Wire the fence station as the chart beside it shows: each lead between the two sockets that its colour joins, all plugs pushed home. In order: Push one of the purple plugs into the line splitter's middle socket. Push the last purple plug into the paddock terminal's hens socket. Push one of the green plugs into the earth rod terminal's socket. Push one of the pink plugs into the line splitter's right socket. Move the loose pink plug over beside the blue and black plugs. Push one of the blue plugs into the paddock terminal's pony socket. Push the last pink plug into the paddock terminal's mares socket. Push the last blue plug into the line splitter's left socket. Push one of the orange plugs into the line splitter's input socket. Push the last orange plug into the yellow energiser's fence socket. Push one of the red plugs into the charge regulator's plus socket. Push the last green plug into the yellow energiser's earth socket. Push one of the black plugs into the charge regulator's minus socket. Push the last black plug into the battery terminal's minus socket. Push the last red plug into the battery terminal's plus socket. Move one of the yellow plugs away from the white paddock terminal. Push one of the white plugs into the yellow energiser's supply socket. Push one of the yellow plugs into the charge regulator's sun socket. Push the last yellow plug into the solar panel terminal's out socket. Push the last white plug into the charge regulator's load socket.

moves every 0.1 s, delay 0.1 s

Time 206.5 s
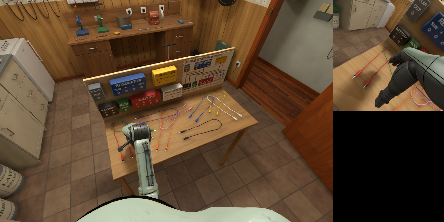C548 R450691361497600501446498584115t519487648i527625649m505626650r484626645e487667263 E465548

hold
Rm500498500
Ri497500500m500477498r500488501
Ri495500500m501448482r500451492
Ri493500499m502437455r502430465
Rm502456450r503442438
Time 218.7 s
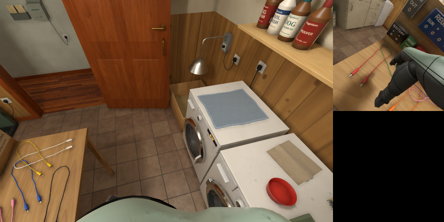C548 R380691186499600497408498461080t520487647i520621650m508553589r487548580e475668236 E465548

R510499478499496500500 B504500478
R510500478499495500500 B503500479
R510500478500495500500 B504500479
R510500479500496500500 B504500480
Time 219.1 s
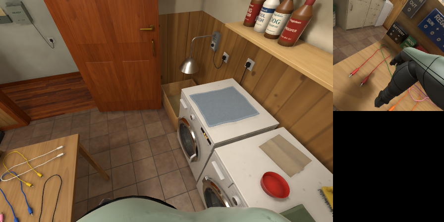C548 R384691176499600497411498455080t520487647i520621650m508553589r487548580e475667234 E465548

R510500481500496500500 B504500480
R511500481499496500500 B503500480
R511500481499496500500 B503500480
R511500482500496499500 B504500481
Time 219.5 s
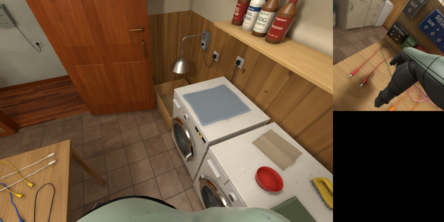C548 R388691167499600497414498450080t520487647i520621650m508553589r487548580e475667232 E465548

R511499482500496499500 B504500482
R510500483500496500500 B503500483
R510500483499496500500 B503500483
R510500484499496500500 B503500484
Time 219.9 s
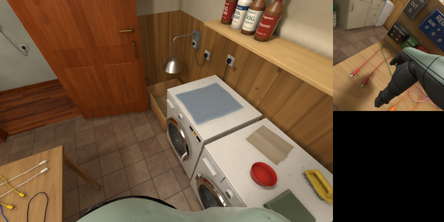C548 R393691159499600498417498444080t520487647i520621650m508553589r487548580e475667230 E465548

R510500485500497500500 B503500484
R510500486500497500500 B503500485
R510499487500497500500 B503500485
R510500487500497500500 B502500486
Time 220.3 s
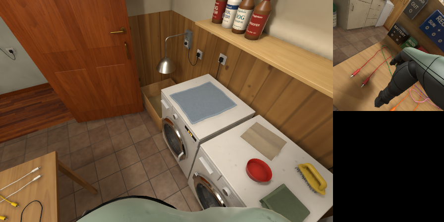C548 R397691153500600497420498440080t520487647i520621650m508553589r487548580e474667228 E465548

R510500487500497500500 B502500486
R510500488499497500500 B502500487
R509500489499497500500 B503500488
R508500490500497499500 B502500489
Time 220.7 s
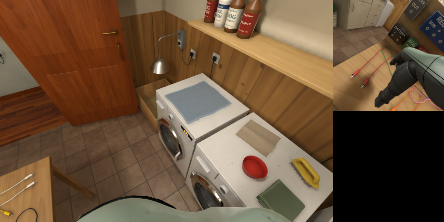C548 R401691147499600497423498437080t520487647i520621650m508553589r487548580e475667227 E465548

R508500490500497499500 B502500489
R508500491500498500500 B502500490
R507499491500498500500 B502500490
R507499492500498500500 B501500491
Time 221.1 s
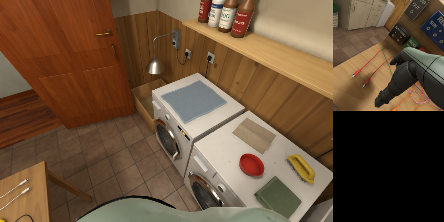C548 R405691143500600497425498434080t520487647i520621650m508553589r487548580e475666226 E465548

R507500493500498500500 B501500492
R506500493500498500500 B502500493
R506500493499498500500 B502500494
R505500494 B501500494
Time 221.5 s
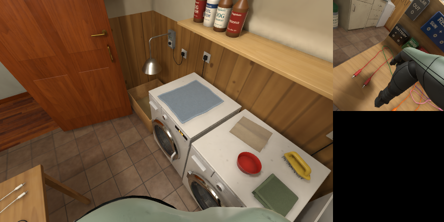C548 R408691139500600498427498431080t520487647i520621650m508553589r487548580e475666224 E465548

R505500495500499500500 B501500495
R504499496 B501500496
R504500496500499500500 B500500496
R503500497 B500500497
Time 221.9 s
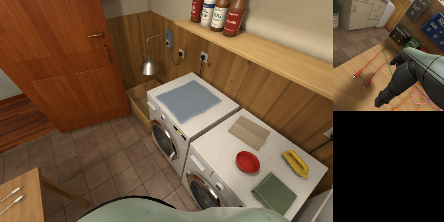C548 R410691137500600497428498430080t520487647i520621650m508553589r487548580e475666224 E465548

R503500498500499500500 B501500498
R503500498
R502500498500499500500
hold
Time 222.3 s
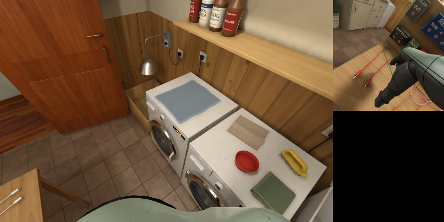C548 R411691136500600497429498429080t520487647i520621650m508553589r487548580e475666223 E465548

R501500499
hold
hold
hold
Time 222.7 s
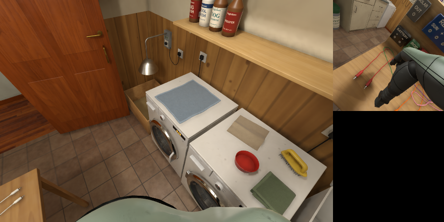C548 R412691135500600497430498429080t520487647i520621650m508553589r487548580e475666223 E465548

E509500
E527500
E553500
E580500
E607500
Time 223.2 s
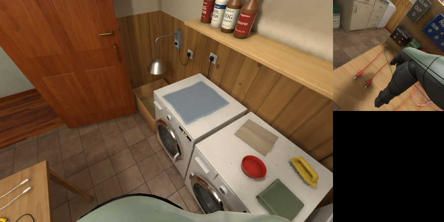C548 R402691144500600497423498436080t520487647i520621650m508553589r487548580e475666225 E471548

E629500
E648500
E661500
E669500
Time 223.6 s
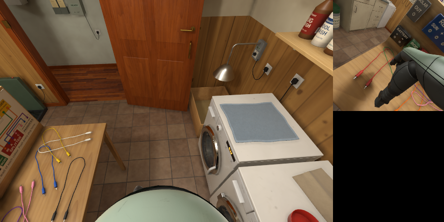C548 R371691203498600498401498483080t520487647i520621650m508553589r487548580e474666238 E501548

E671500
E666500
E656500
E640500
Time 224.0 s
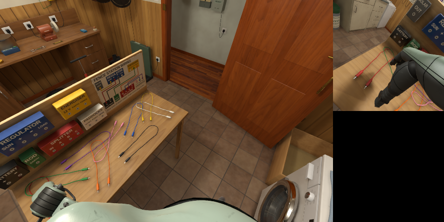C548 R385691297497600500416498554080t520487647i520621650m508553589r487548580e484666252 E543548

E619500
E594500
E566500
E538500
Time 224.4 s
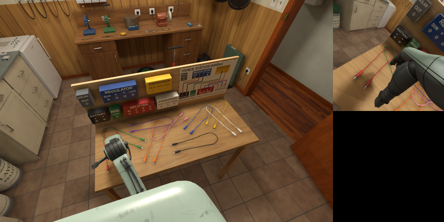C548 R436691347497600501458498591080t520487647i520621650m508553589r487548580e496666256 E576548

hold
hold
hold
hold
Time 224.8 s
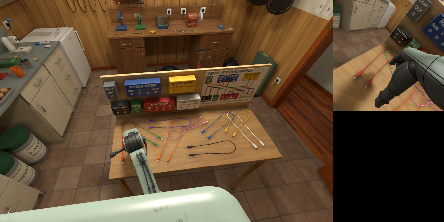C548 R452691354498600501470498595080t520487647i520621650m508553589r487548580e500666256 E583548

hold
hold
R502500503500500501500t500502500i500499500
R504500507499501503500t500505501i500495500
R507500512499502505500t500508501i500493500
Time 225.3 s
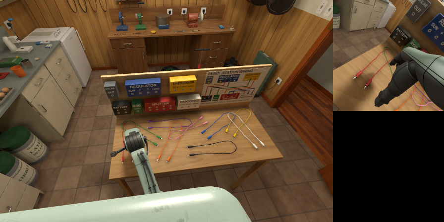C548 R453691355496600501470498595077t520489648i520617651m508553589r487548580e500666257 E583548

R510500518499503507500t500510501i500495499
R514500525498504509500t500510500i500496498
R517501530498505511500t500510500i500495499
R519502532497506512500t500510500i500493500
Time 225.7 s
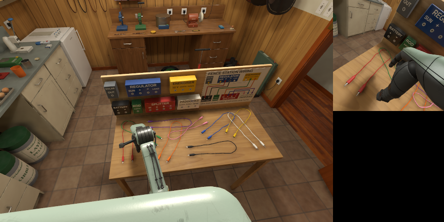C548 R457691364484599499476497597061t520501649i520609650m508553589r487548580e501665261 E583548

R519502533497506512500t500511500i500491500
R518503532498506512500t500511500i500490500
R518503532498506512500t500510500i500489500
R518504532498506512500t500510500i500489500
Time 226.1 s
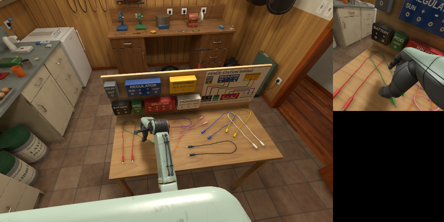C548 R464692378466594497485498599042t520514649i520598650m508553589r487548580e504662270 E583548

R517505532499505512500t500509500i500489500
R515507532499505511500t500509500i500489500
R513508532498505510500t500510500i500495500
R509511532499504508500t500499500
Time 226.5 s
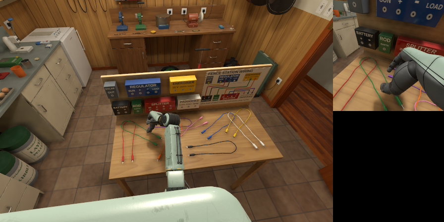C548 R470694392450586497492499600023t520526649i520584650m508553589r487548580e508658280 E583548

R506514530500503505500t500505499i501491499m500500499r500500499
R501519523500502502500t500501500i500498500m500500501r500501500
R499523516t500501500i500498500m500500501
R498523510t501509498i501493498m500500498r500500498
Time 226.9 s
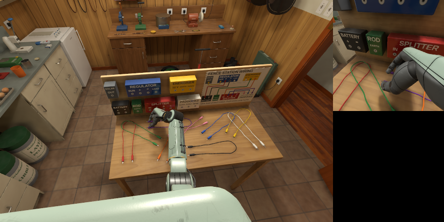C548 R472701404443582497495500600017t520530649i521579650m508552589r487549580e511651291 E583548

R499519506t500502500i500501500m499500500r500499500
R499513502m500500501
R499507501i499505501r500500501
R499503500
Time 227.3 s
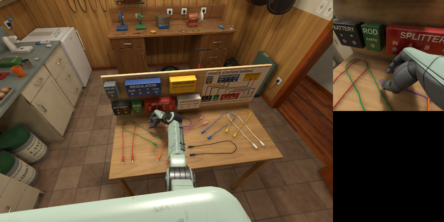C548 R472708407443582498496500600015t520532648i521580650m508552590r487548580e511648296 E583548

hold
R500501499
hold
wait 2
R500501500
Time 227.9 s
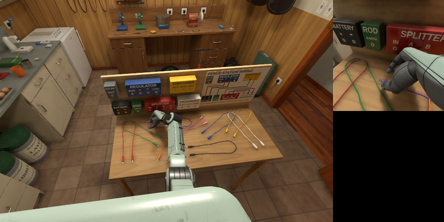C548 R472709407444583498496500600016t520531649i520580650m508553590r487548580e510648296 E583548

R500502500
R500504499
R500507499500501500500
R500510499
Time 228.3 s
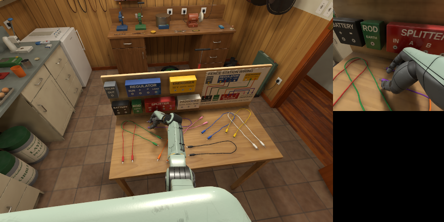C548 R472710407444583498496500600016t520531649i520580650m508553590r487548580e511648296 E583548

R499511499
R499509500501501500500
R500507500
R500506499
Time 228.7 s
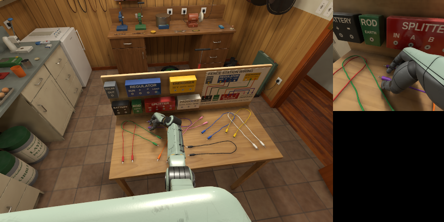C548 R472714407444583499497499600016t520531649i520580650m508553590r487548580e510648296 E583548

R500503499
hold
R500501500
hold
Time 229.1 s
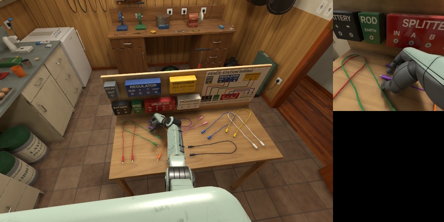C548 R472716407444583500498499600016t520531649i520580650m508553590r487548580e510648296 E583548

hold
Rt499503500i500499500
Rt499506500i500495500
hold
Rt499506500i500495500
Rt499505500i500495500
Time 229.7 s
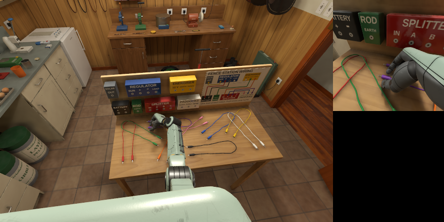C548 R472716407444583499498499600010t520535649i521577650m508552590r487548580e510648296 E583548

Rt499505500i501495500
Rt499506500i501495500
Rt499506499i501495500
Rt499506499i500495500
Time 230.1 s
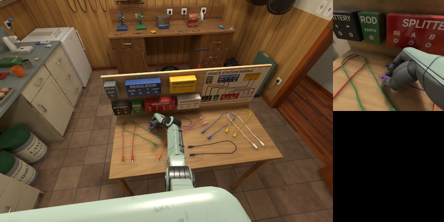C548 R472716407444583499498499600002t521540649i522571650m508552590r487548580e510648296 E583548

Rt499502500i500498500
Rt500510497i502490496m500500498r500500499
Rt501520492i504480491m500499496r500500496
Rt502523491i504479491
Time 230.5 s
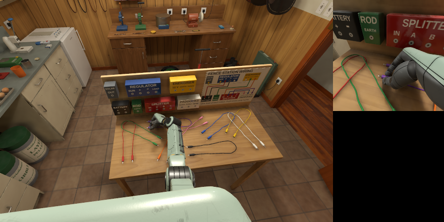C548 R472716407444583499498499600000t521543649i522568650m508553590r487548579e510648296 E583548

Rt501516494i502487495m500500496r500500496
Rt499507498i500494498m500500496r500500497
Rt499507498i500492497m500500496r500501497
Rt499508497m500500497
